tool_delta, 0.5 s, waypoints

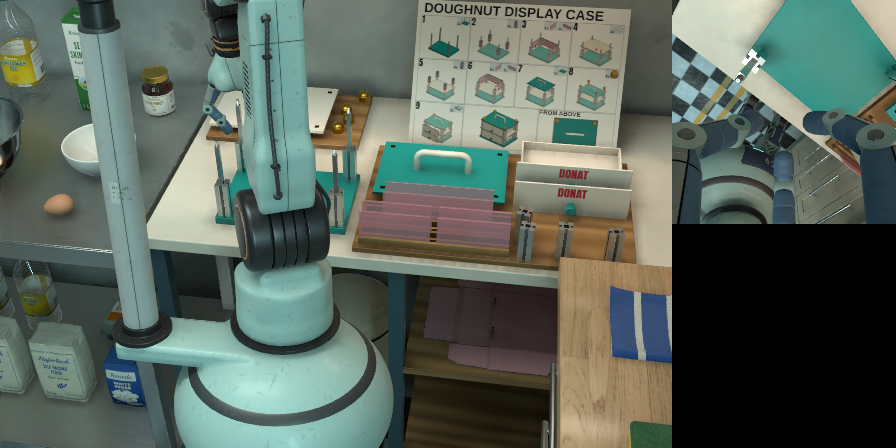R -192 872 1407, 3 100 0, 100 -3 1, 37, tips 0 -28 146, 23 13 146, -22 13 146. Base. Camera 1088, -2 61 79, 100 3 0

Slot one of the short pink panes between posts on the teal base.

R475590500502500460496t500501500i500500500m501500500 B500500500
